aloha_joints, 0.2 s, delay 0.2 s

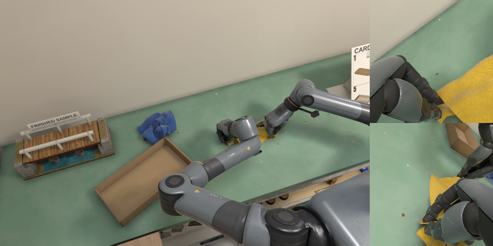R joints 36 51 -39 108 86 -70 -40, 524 -105 19, 0 0 -100, 5 100 0, 0, tips 16 48 122, 25 60 125, 6 44 68, -13 40 59. L joints 62 54 -80 115 33 -74 92, 574 81 32, 0 0 -100, -99 -11 0, 0, tips 16 -38 125, 24 -52 125, 6 -51 126, -13 -48 121. Torso joints 649. Camera -50 464 1027, 60 -19 -77, -38 -92 -7
[1.083, 0.937, -1.395, 2.013, 0.574, -1.299, 1.613, 0.00, 0.016, -0.038, 0.125, 0.024, -0.052, 0.125, 0.006, -0.051, 0.126, -0.013, -0.048, 0.121, 0.632, 0.888, -0.686, 1.881, 1.496, -1.218, -0.695, 0.00, 0.016, 0.048, 0.122, 0.025, 0.060, 0.125, 0.006, 0.044, 0.068, -0.013, 0.040, 0.059, 0.649]

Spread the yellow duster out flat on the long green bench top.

[1.125, 0.979, -1.342, 2.067, 0.653, -1.331, 1.550, 0.00, 0.019, -0.060, 0.117, 0.023, -0.041, 0.121, 0.006, -0.043, 0.122, -0.013, -0.048, 0.121, 0.673, 0.917, -0.643, 1.924, 1.516, -1.261, -0.603, 0.00, 0.018, 0.059, 0.118, 0.023, 0.046, 0.119, 0.006, 0.044, 0.064, -0.013, 0.041, 0.057, 0.649]
